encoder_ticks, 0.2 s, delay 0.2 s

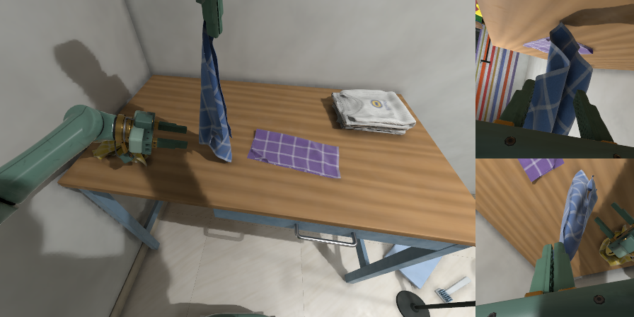R joints 140 -4 -108 59 148 -100 29, 578 41 1172, 35 2 -94, -81 50 -29, 2. L joints 54 48 -45 90 138 -65 -50, 560 150 920, 18 -92 -36, 98 19 0, 50. Torso joints 255. Base. Head 0 50. Camera 179 0 1285, 64 0 -77, 0 -100 0
3646,2005,820,2714,3726,906,2378,2,2662,2589,1536,3076,3617,1303,1484,50,255,0,0,2048,2047,2618

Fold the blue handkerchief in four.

3652,2002,803,2705,3735,917,2524,0,2613,2639,1539,3189,3498,1464,1540,50,255,0,0,2048,2047,2618
